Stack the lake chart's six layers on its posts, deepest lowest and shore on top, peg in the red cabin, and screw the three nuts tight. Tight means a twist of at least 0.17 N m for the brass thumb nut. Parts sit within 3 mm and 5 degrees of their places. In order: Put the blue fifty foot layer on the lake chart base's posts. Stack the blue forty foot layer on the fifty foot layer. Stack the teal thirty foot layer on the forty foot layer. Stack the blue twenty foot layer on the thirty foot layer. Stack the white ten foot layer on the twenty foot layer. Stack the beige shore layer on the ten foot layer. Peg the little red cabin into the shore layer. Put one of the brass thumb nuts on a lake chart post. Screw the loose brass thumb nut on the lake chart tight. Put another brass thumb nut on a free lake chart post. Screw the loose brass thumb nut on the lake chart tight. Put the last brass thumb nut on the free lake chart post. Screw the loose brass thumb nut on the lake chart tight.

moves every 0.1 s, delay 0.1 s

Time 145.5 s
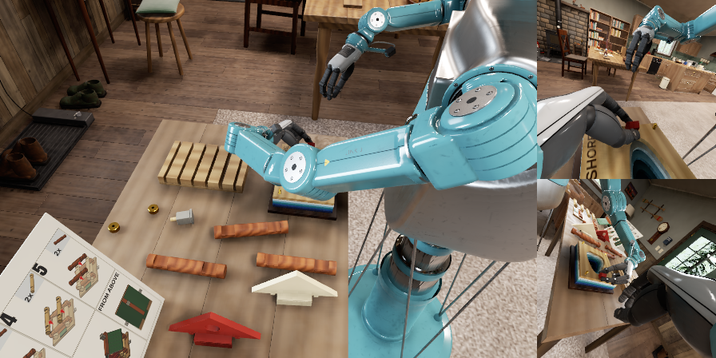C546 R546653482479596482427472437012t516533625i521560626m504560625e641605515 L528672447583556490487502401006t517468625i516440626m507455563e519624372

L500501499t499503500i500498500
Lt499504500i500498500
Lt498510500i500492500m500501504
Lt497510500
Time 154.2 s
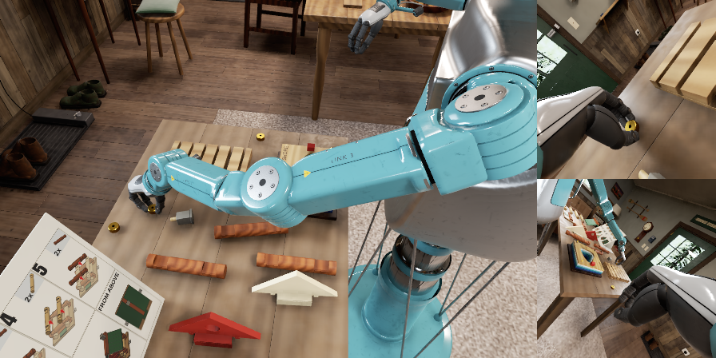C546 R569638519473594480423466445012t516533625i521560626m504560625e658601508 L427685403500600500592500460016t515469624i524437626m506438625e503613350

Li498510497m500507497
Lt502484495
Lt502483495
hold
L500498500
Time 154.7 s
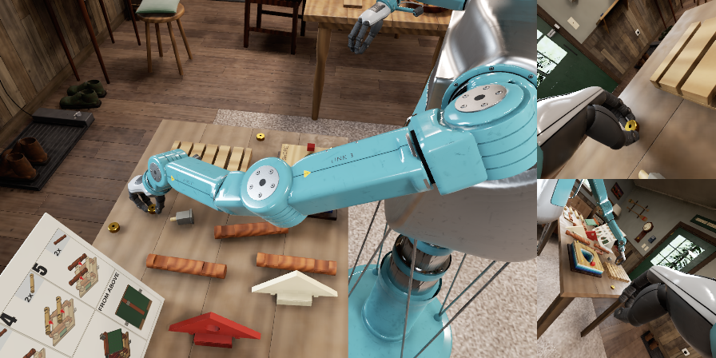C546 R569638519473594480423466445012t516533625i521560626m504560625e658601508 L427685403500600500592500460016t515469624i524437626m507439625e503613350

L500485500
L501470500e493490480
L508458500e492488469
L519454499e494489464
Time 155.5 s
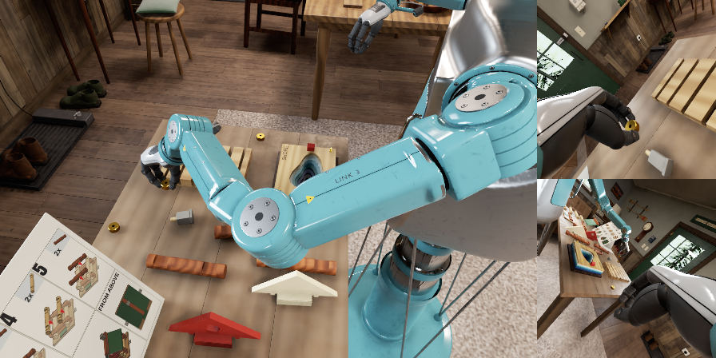C546 R569638519473594480423466445012t516533625i521560626m504560625e658601508 L445659401499600500592501460016t515469624i524437626m507439625e501609326

L539482498
L529487499
L516494500
L505498500
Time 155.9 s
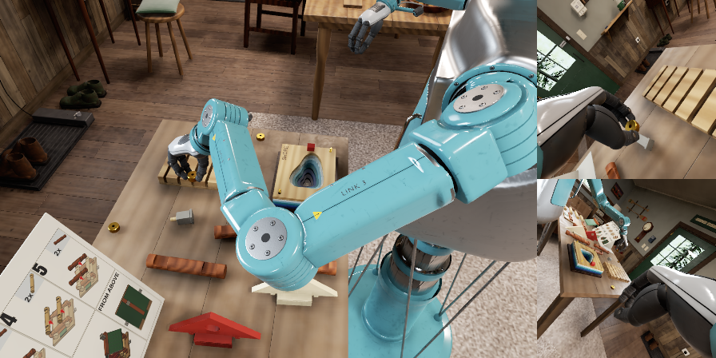C546 R569638519473594480423466445012t516533625i521560626m504560625e658601508 L458653401499600500592501460016t515469624i524437626m507439625e503609320

hold
hold
B497498500
B489494501
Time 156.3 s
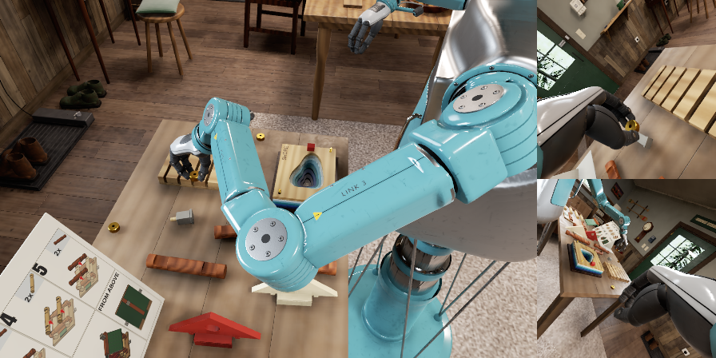C546 R570638519473594480423466445012t516533625i521560626m504560625e659601508 L459654401500600500592500460016t515469624i524437626m507439625e503608320

B478487501
Lt503483495i498510497 B467480501
B458475501
B452472501
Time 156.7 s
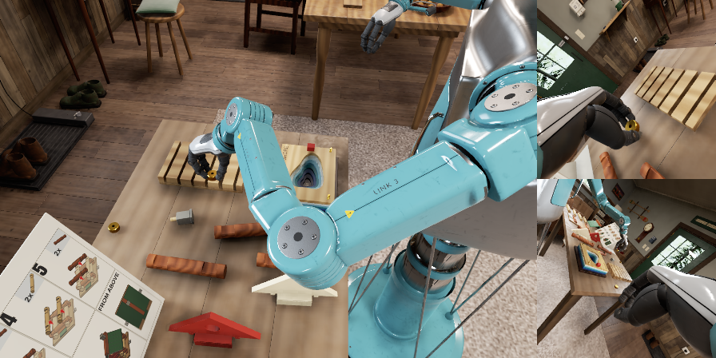C546 R585638521473594480424466445012t516533625i521560626m504560625e674601510 L474653402500600500592500460016t515469625i524437626m507439625e519608322

L501500500 B449470501
B449470501
B452472501
B458475501
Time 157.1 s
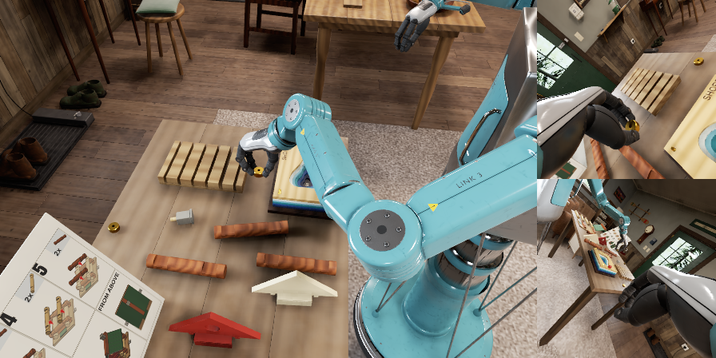C546 R611638524473594480424466445012t516533625i521560626m504560625e700601513 L501653404500600500592500460016t516469625i524437626m507439625e546609324

B466480501
B475485500
B486492500
hold
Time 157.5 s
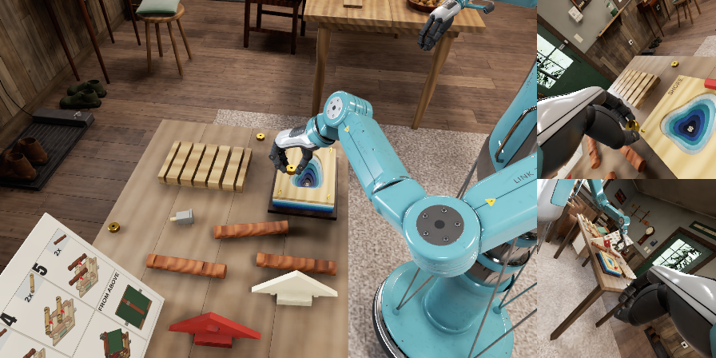C546 R625638525473594480424466445012t516533625i521560626m504560625e713601514 L515653406500600500592500461016t516469625i524437626m507439625e559609326

hold
hold
hold
hold
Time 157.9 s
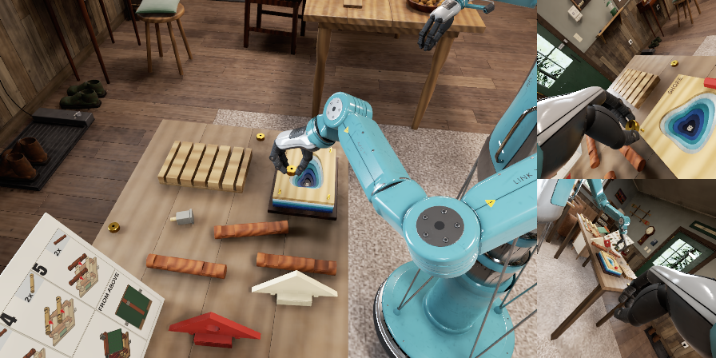C546 R624638525473594480424466445012t516533625i521560626m504560625e713601514 L514653406500600500592500461016t516469625i524437626m507439625e559609326

hold
hold
L511502497500493500500
L524504493500485500500
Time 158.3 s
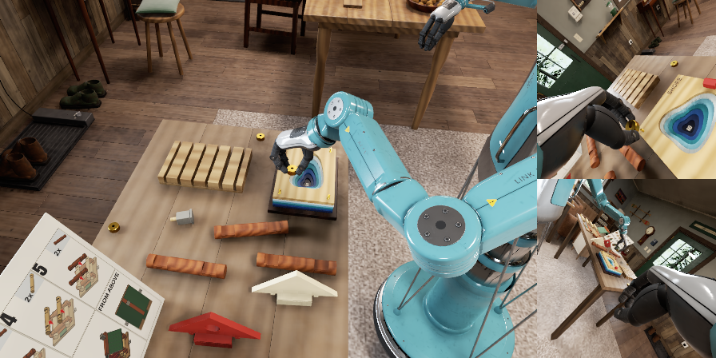C546 R624638525473594480424466445012t516533625i521560626m504560625e713601514 L517654405500600500594500467016t516469625i524437626m507439625e559609325

L535504489500479500500
L540504487500475500500
L537513488500476500500
L529523490499481500500
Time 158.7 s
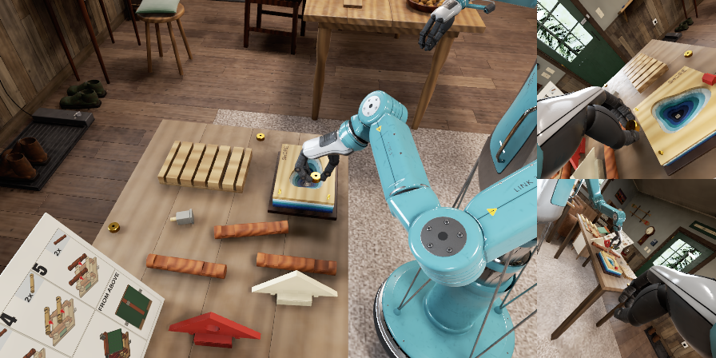C546 R624638525473594480424466445012t516533625i521560626m504560625e713601514 L531657400500600501600500497016t516469625i524437626m507439625e564616326

L517527494499489499500e508513504
L507524498
L502514500499499500500
hold
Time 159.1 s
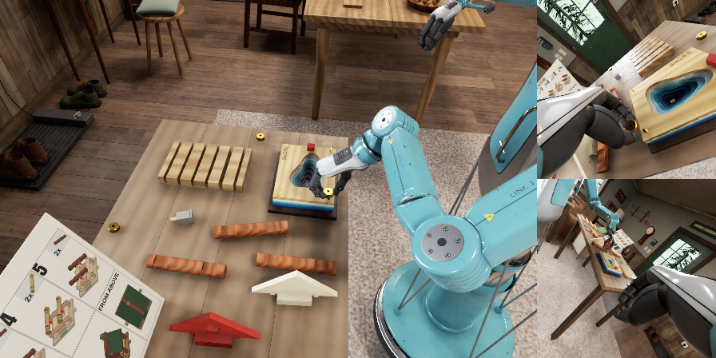C546 R624638525473594480424466445012t516533625i521560626m504560625e713601514 L535666398500600500600500507016t516469625i524437626m507439625e567620327

L500500500
hold
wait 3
Li498511496m499506498e504504500
Le511513501
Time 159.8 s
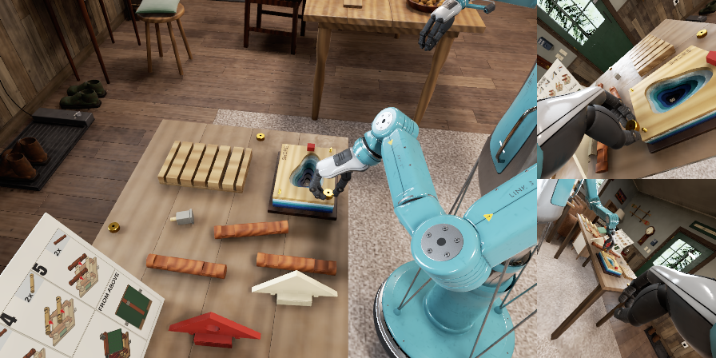C546 R624638525473594480424466445012t516533625i521560626m504560625e713601514 L535666398500600500600500507016t516469625i524437626m507439625e567621327

Le517520503
Le519522505
Le520521507
Le519519507
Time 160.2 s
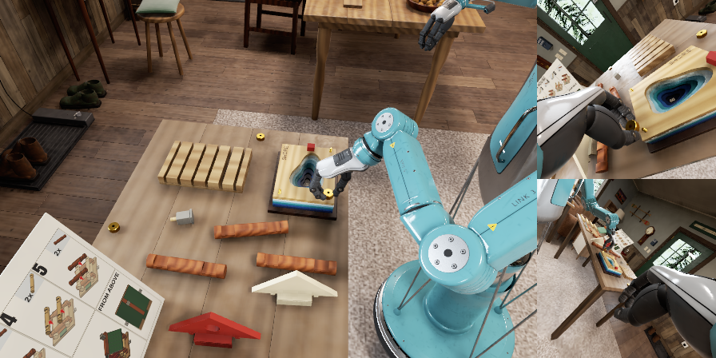C546 R624638525473594480424466445012t516533625i521560626m504560625e713601514 L535666398500600500600500507016t516469625i524437625m506439625e575630329

hold
hold
hold
hold
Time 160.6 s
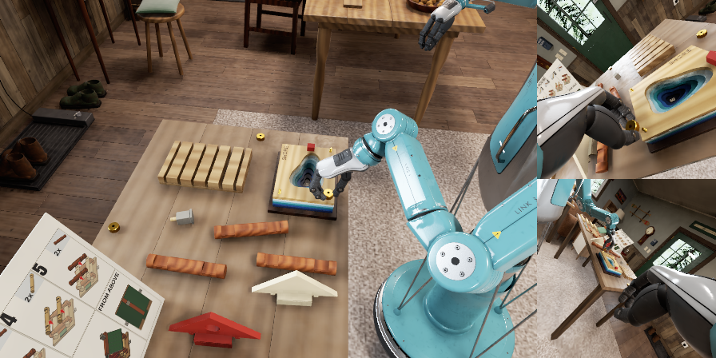C546 R624638525473594480424466445012t516533625i521560626m504560625e713601514 L535666398500600500600500507016t516469625i524437625m506439625e578632330

L501501501
L502502503
L502503505501500500500
L502503505
L502503504
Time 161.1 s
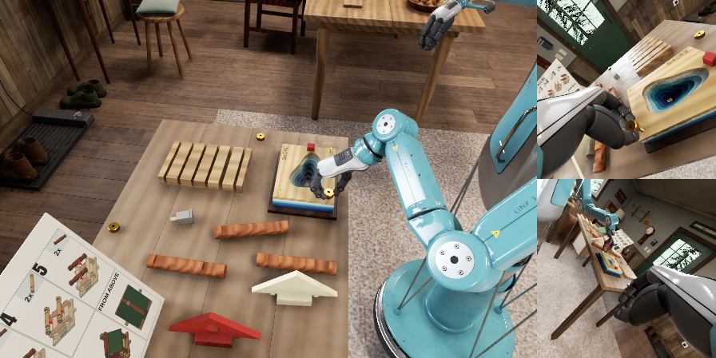C546 R624638525473594480424466445012t516533625i521560626m504560625e713601514 L536668400500600500600500507016t516469625i524437625m506439625e578633331

L501503502
L501503501
L500502501
L500502501
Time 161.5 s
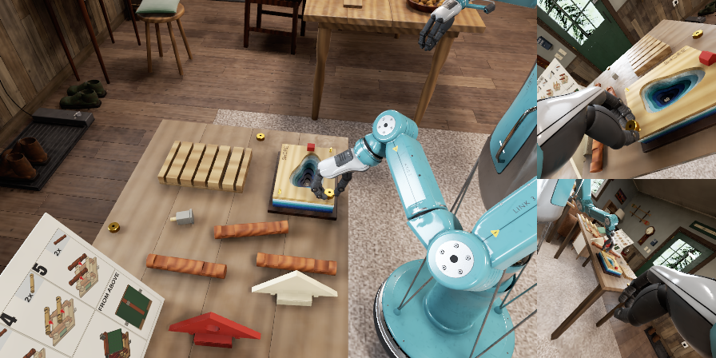C546 R624638525473594480424466445012t516533625i521560626m504560625e713601514 L537668401500600500600500507016t515469625i524437625m506439625e578634332

L500503500
L500505500
L500500500
hold
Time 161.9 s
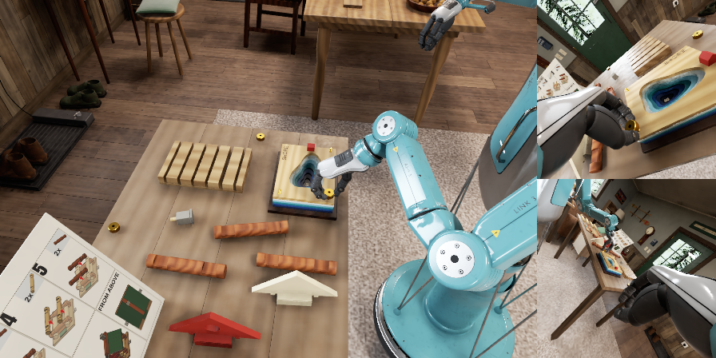C546 R624638525473594480424466445012t516533625i521560626m504560625e713601514 L537668401500600501600500507016t515469625i524437625m506439625e579634332

hold
hold
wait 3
L500501500
L500502500
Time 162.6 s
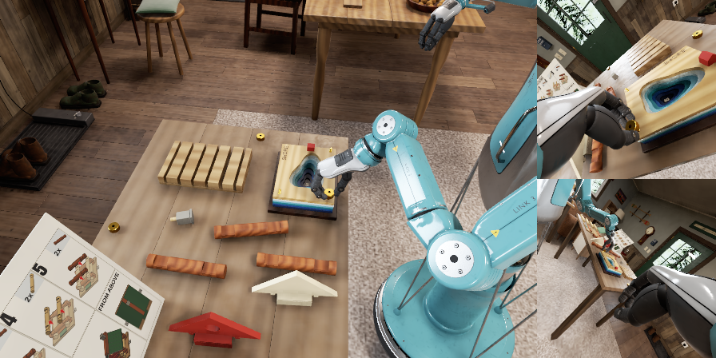C546 R624638525473594480424466445012t516533625i521560626m504560625e713601514 L537669401500600500600500507016t515469625i524437625m506439625e579634332

hold
L500503500
hold
L500501500
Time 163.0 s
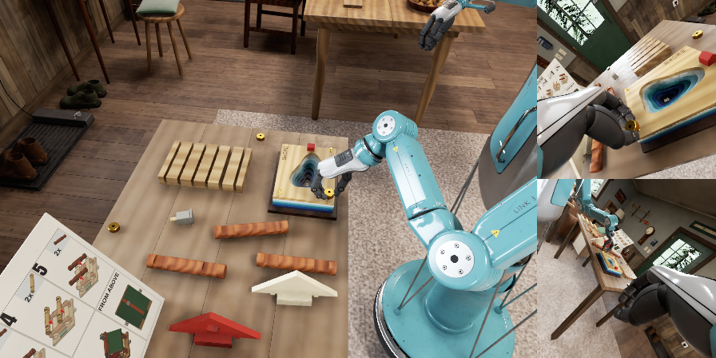C546 R624638525473594480424466445012t516533625i521560626m504560625e713601514 L536669401499600501600500507016t515469625i524438625m506439625e579634332

Lt502483495m500505499
hold
L500500501
L501499500
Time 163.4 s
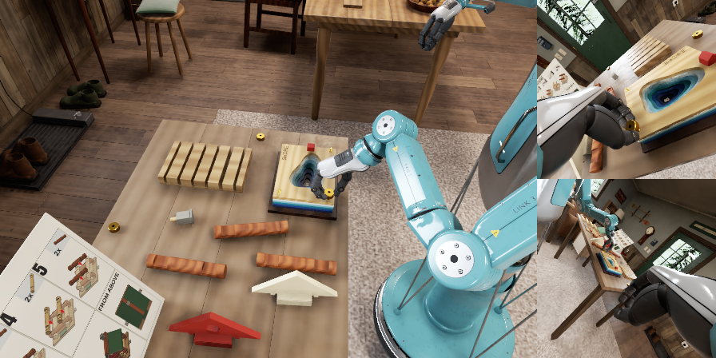C546 R624638525473594480424466445012t516533625i521560626m504560625e713601514 L536669401500600501600500507016t515469625i524437625m506439625e579634332

L501500500
L501499499
L500499498
L499500499
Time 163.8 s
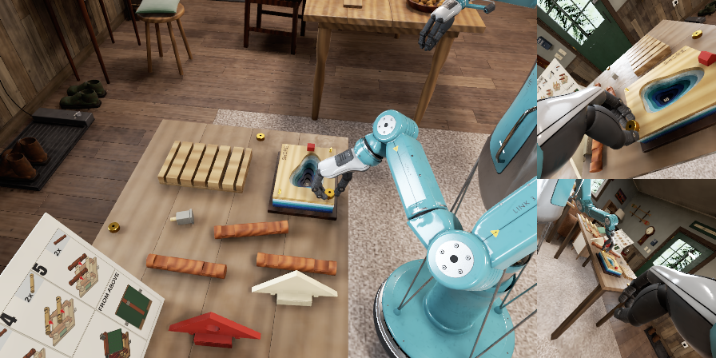C546 R624638525473594480424466445012t516533625i521560626m504560625e713601514 L537668400500600500600500507016t515469625i524437625m506439626e579634331

L499502500
L500502500
L500503500
L500503500
